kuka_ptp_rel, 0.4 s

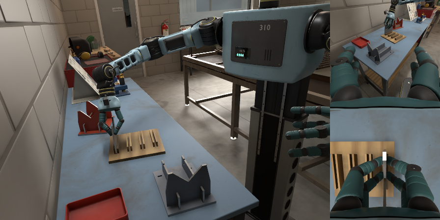R joints 67 57 -75 80 -85 67 -137, 558 -287 90, 16 35 -92, 90 -44 -1, 0, tips 18 -8 130, 19 8 130, -19 7 131, -19 -8 130. L joints -31 41 37 122 123 -76 20, 366 265 234, 36 -90 -25, -93 -37 -2, 112, tips 19 66 131, 19 -66 131, -19 -66 131, -19 66 131. Torso joints 770. Base. Camera 821 435 477, -53 -75 -39, -79 60 -8

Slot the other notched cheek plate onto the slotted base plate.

R: PTP_REL {A1 0.85, A2 0.43, A3 0.36, A4 0.73, A5 0.12, A6 1.08, A7 0.58}
R: SET_thumb({thumb_x 0.0, thumb_y 7.5, thumb_z -5.2})
R: SET_index({index_x 0.0, index_y -9.0, index_z -10.6})
R: SET_middle({middle_x 0.0, middle_y -9.5, middle_z -11.3})
R: SET_ring({ring_x 0.0, ring_y 9.1, ring_z -9.6})
L: PTP_REL {A1 -0.07, A2 -0.07, A3 0.08, A4 0.03, A5 0.02, A6 -0.05, A7 -0.04}
